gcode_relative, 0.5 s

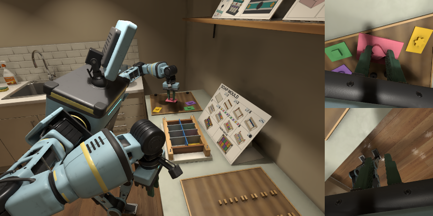R 420 -360 200, -1 0 -100, -24 -97 0, 22. L 397 424 126, 0 1 -100, -97 23 0, 26. Base. Camera 519 -677 674, -15 86 -49, 99 15 -4

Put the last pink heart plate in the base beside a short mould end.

T2 G91 G1 X21.5 Y-136.3 Z0.9 A0.0 B-0.2 C14.8 S1.0
